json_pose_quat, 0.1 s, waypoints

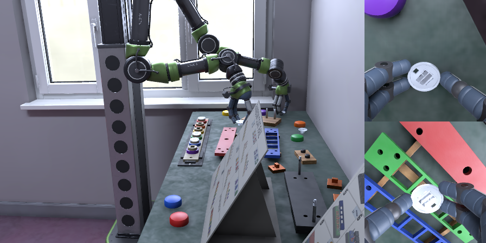R 404 -210 125, 0 0 -100, -72 69 0, 29, tips 0 -23 145, 12 23 146, -12 23 146. L 616 282 21, -2 -2 -100, 65 76 -3, 32, tips 0 25 145, 12 -25 146, -12 -24 146. Base. Camera 392 -1618 557, -15 94 -29, 99 14 -5
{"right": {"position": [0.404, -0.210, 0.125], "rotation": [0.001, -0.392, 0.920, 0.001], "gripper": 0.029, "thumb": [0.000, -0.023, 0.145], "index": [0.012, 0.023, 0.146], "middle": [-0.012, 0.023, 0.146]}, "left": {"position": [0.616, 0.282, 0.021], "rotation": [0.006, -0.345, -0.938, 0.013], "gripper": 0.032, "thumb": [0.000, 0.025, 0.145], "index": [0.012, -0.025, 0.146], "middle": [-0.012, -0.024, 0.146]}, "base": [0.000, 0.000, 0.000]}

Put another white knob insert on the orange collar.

{"right": {"position": [0.356, -0.228, 0.130], "rotation": [-0.001, -0.241, 0.970, 0.005], "gripper": 0.014, "thumb": [0.000, -0.014, 0.142], "index": [0.012, 0.016, 0.144], "middle": [-0.012, 0.015, 0.144]}, "left": {"position": [0.616, 0.281, 0.030], "rotation": [0.005, -0.347, -0.938, 0.012], "gripper": 0.027, "thumb": [0.000, 0.019, 0.144], "index": [0.012, -0.021, 0.146], "middle": [-0.012, -0.020, 0.146]}, "base": [0.000, -0.001, 0.000]}
